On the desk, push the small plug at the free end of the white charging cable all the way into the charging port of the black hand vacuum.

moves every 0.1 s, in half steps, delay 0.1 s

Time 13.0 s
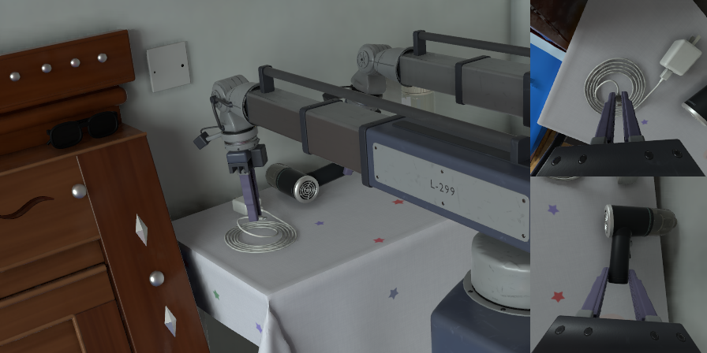C520 R525654671468594511468479592035e559595643 L479658623507600498527500596010e488595603

R506490499498484511500 L502498501
R509492501498470506500 L506498506
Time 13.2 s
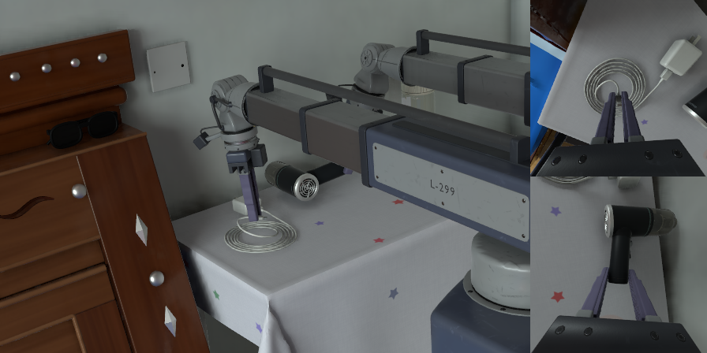C520 R526654670464593509467479592035e561595644 L479658623507600498527500596010e488595603

R513494502501460503500 L512496518504500498500
R514494500501452503500 L520494538518502491500
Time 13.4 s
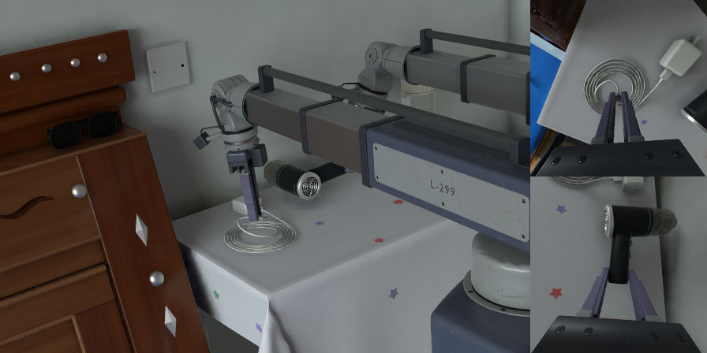C520 R527653671461592503456479587035e564595648 L480658624507600498527500596010e489595604

R516494501501450503500 L524488557531502482500
R516496501499448502500 L523478576543504476500
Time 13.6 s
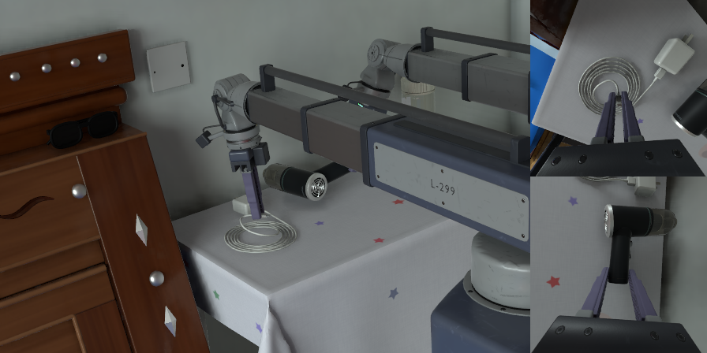C520 R528653671461592499446478581035e564595650 L481658627509600502527496596010e489595604

R513496502499452502500 L520466586549506473500
R512496501502464501500 L517462593547508476500
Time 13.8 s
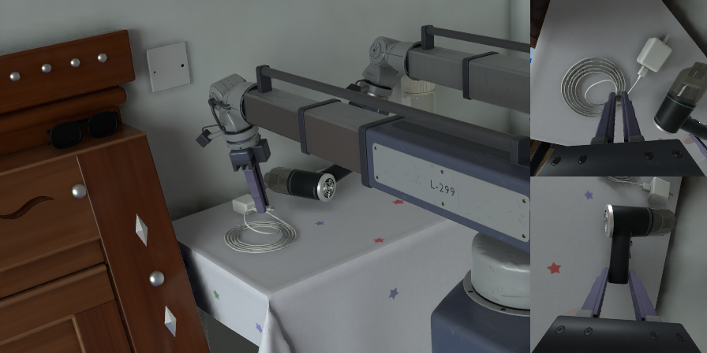C520 R530653671463592490429479567035e565595656 L484656636519596519527476593010e485595603

R510498499502478501500 L516464595538508482500
R506500499507490497500 L518470599527508489500
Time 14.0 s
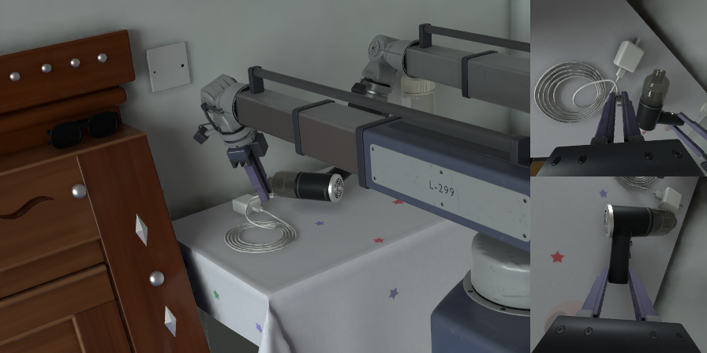C520 R531653671464592486422478558035e565595658 L486652646527591532528461588010e482595605

R501504498509498494500 L521476598521510495500
L527482596516510498500
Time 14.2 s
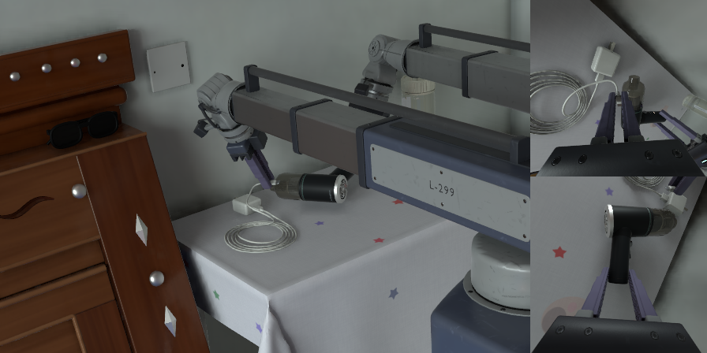C520 R531654671466593488420478555035e564595656 L488650656531587539529453583010e482595612

R501498498503502499500 L536490587509510501500
L547506570494508508500
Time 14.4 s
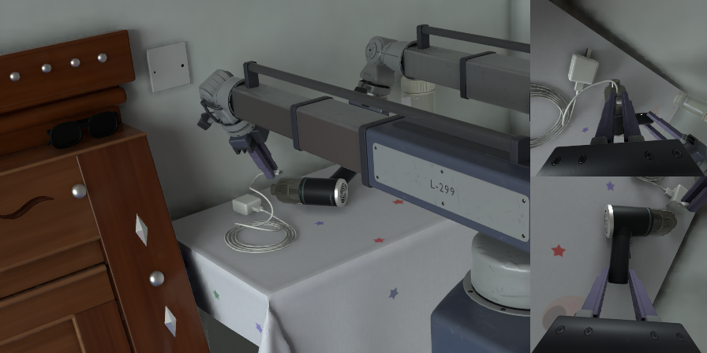C520 R531654671468594490420478555035e563595655 L490649665533585542531449580010e483595619

R501496498499500502500 L554524549480504515500
L565530525471502519500
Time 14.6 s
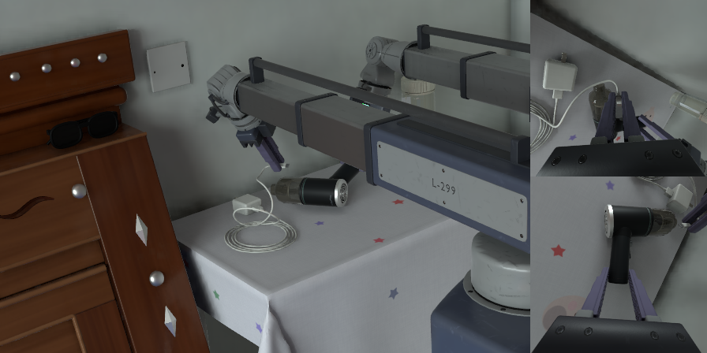C520 R531654671468594491420478555035e564595655 L493649670532586540534450580010e485595623

L570528506468502519500
L574520490473502515500
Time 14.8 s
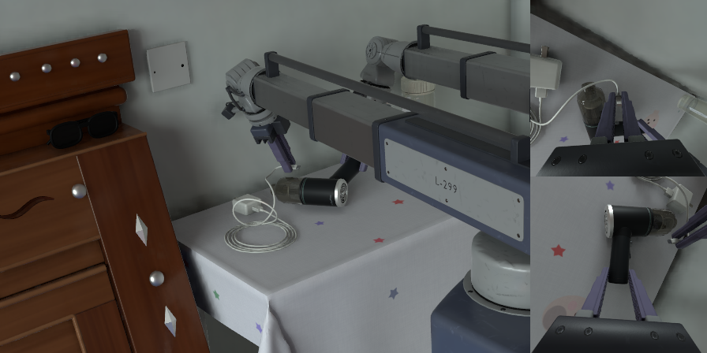C520 R531654671468594490420478555035e563595655 L500653674527591531537460584010e493595631

L570512482482502512500
L555504479491500506500
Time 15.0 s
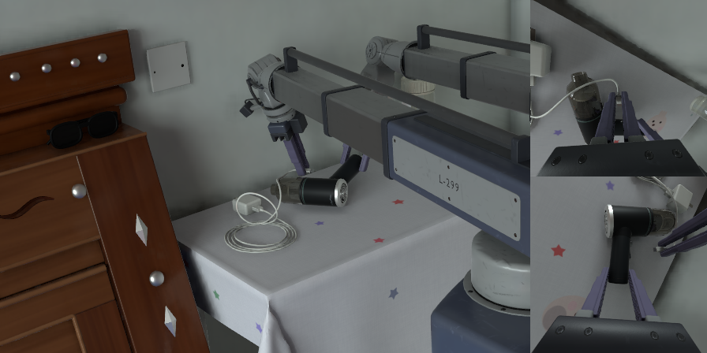C520 R531654671468594490420478555035e563595655 L507655673522595522540471587010e502595636

L536500483496500502500
L516498491
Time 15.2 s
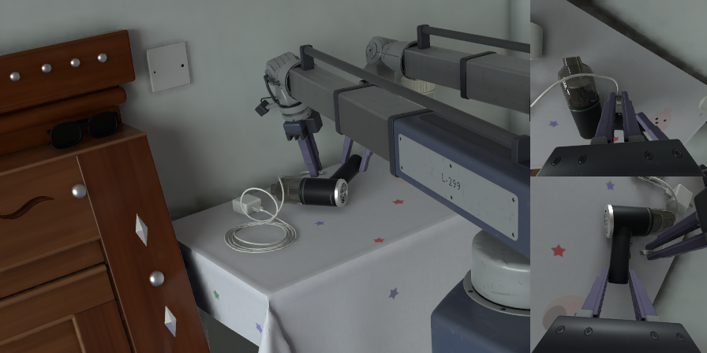C520 R531654671468594490420478555035e563595655 L513656671519597518541476588010e509595636

hold
hold
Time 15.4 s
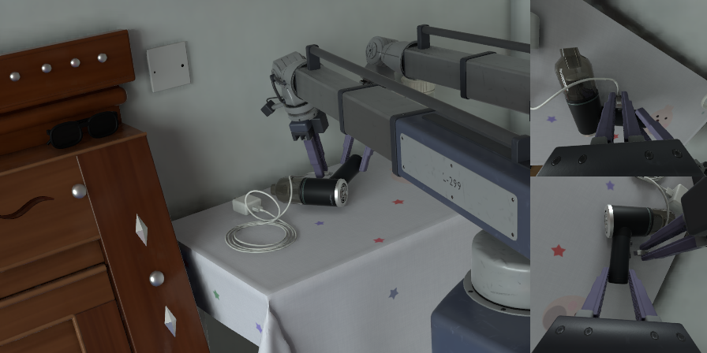C520 R531654671468594490420478555035e563595655 L515656670519597517541476588010e511595636

hold
L505496496
L509496494
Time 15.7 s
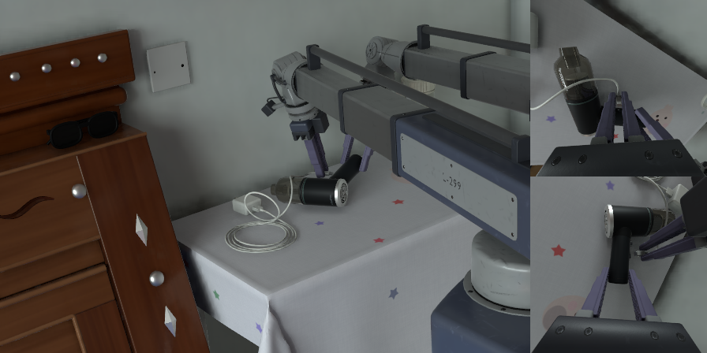C520 R531654671468594490420478555035e564595655 L515656670519597517541476588010e511595636

L511496495
L508496496
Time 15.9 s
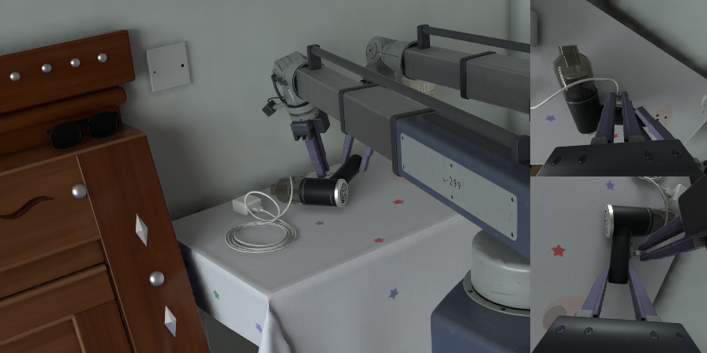C520 R531654671468594490420478555035e564595655 L516656670519597517541476588010e512595635

L508496496
R498496499 L508496496
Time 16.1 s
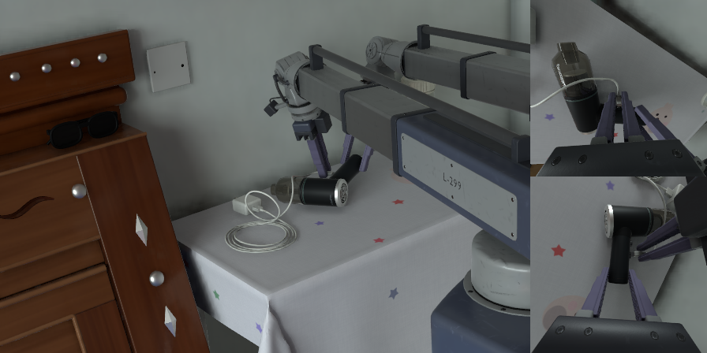C520 R531654671468594490420478555035e563595655 L516656670519597517541476588010e512595635

L511496495
R496496499 L512496493499500497500
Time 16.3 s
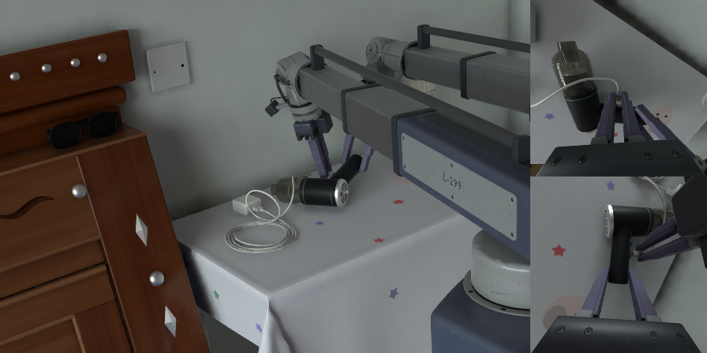C520 R531654671468594490420478555035e564595655 L517656670519597518541476588010e513595634

R493496500 L516496491
R492496502 L518496491
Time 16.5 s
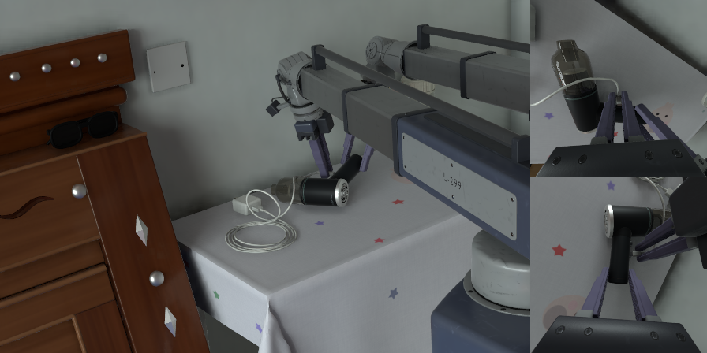C520 R531654671468594490419479555035e564595656 L517656669519597518541476588010e514595634

R491496503 L521496490
R488496504 L521496490
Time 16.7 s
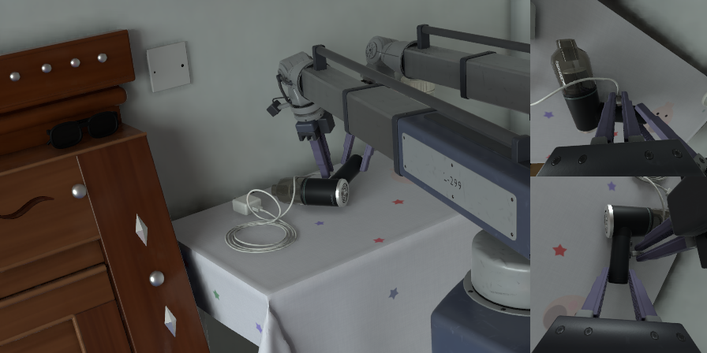C520 R531654671468594489419479555035e563595656 L518656669518597518541476588010e514595634

L521496490499502494500
R487496505 L520496492
